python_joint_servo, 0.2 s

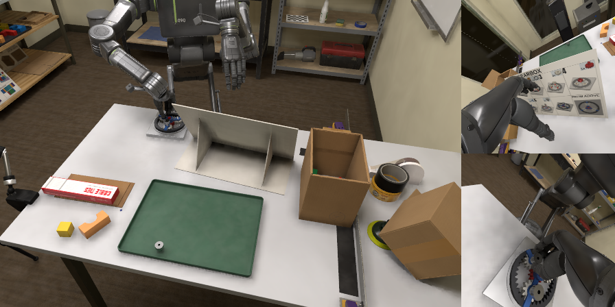R joints 83 27 -97 70 114 -98 -127, 448 -165 61, 1 0 -100, -98 19 -1, 14, tips 12 32 124, 23 61 126, 3 62 125, -12 55 122, -28 57 109. L joints 70 -1 -22 79 11 -107 23, 621 82 305, 0 0 -100, -100 0 0, 96, tips 15 12 123, 21 -106 124, 4 -106 125, -13 -107 122, -28 -104 102. Torso joints 260. Base. Camera 1615 -93 871, -72 14 -67, 17 98 2
right.servo_j([1.441, 0.478, -1.686, 1.214, 1.985, -1.704, -2.222])
right.gripper.move(0.014)
right.move_thumb(0.012, 0.032, 0.124)
right.move_index(0.023, 0.061, 0.126)
right.move_middle(0.003, 0.062, 0.125)
right.move_ring(-0.012, 0.055, 0.122)
right.move_little(-0.028, 0.057, 0.109)
left.servo_j([1.224, -0.012, -0.391, 1.387, 0.186, -1.863, 0.406])
left.gripper.move(0.096)
left.move_thumb(0.015, 0.012, 0.123)
left.move_index(0.021, -0.106, 0.124)
left.move_middle(0.004, -0.106, 0.125)
left.move_ring(-0.013, -0.107, 0.122)
left.move_little(-0.028, -0.104, 0.102)
torso.move(0.260)
base.move(0.000, 0.000, 0.000)

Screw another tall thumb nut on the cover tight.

right.servo_j([1.428, 0.512, -1.660, 1.232, 2.011, -1.655, -2.113])
right.gripper.move(0.000)
right.move_thumb(0.020, 0.064, 0.110)
right.move_index(0.020, 0.041, 0.117)
right.move_middle(0.004, 0.052, 0.121)
right.move_little(-0.027, 0.057, 0.109)
left.servo_j([1.224, -0.012, -0.391, 1.388, 0.186, -1.863, 0.406])
